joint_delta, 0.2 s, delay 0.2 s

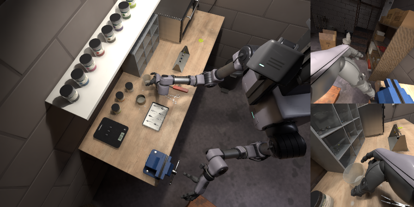R joints 17 11 87 139 84 -45, 575 -422 962, 68 -34 -65, -50 -86 -7, 59, tips 15 -4 124, 25 97 125, 5 44 74, -11 40 66, -27 37 60. L joints -15 -4 127 -35 -60 94, 443 335 1065, 75 -14 -65, -21 -98 -3, 96, tips 15 12 123, 26 -105 124, 5 -106 125, -16 -106 122, -40 -102 103. Torso joints 576. Base. Camera 531 308 2167, 2 -40 -92, -99 10 -6

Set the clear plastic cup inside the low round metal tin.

R513501472502487508501t500500500i500500500m500500500r500500500l500500500 L500500500501500500500
